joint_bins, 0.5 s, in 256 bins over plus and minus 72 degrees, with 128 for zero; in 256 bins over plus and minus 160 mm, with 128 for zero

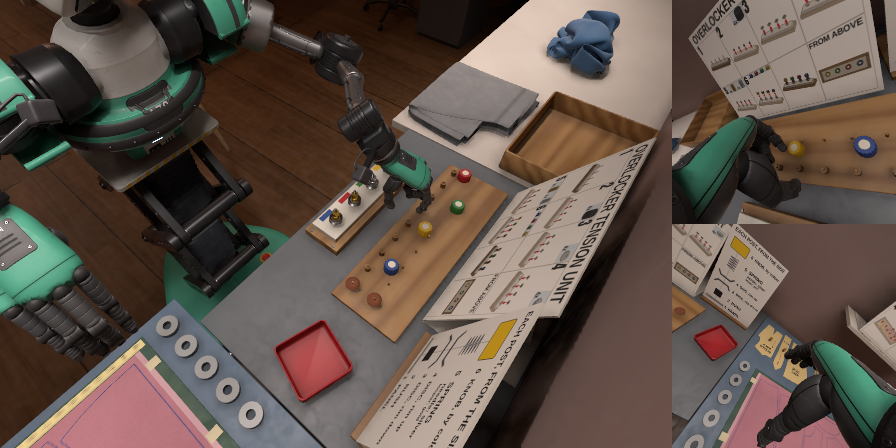R joints 88 75 -47 123 -101 93 -137, 452 -281 1122, 0 0 -100, 100 0 0, 96, tips 15 -12 123, 21 106 124, 4 106 125, -13 107 122, -28 104 102. L joints 59 43 -50 104 29 -95 70, 573 223 897, -1 -1 -100, -87 -49 1, 27, tips 15 -18 125, 15 -76 126, 7 -43 74, -10 -42 65, -22 -40 59. Torso joints 229. Base. Camera 793 -237 1525, -39 43 -81, 76 65 -3

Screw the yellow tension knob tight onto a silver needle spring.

128 128 128 128 128 128 128 255 128 128 128 128 128 128 128 128 128 128 128 128 128 128 128 133 121 128 108 123 128 131 70 128 128 128 128 128 128 128 128 128 128 129 128 128 129 129 128 128 128 128
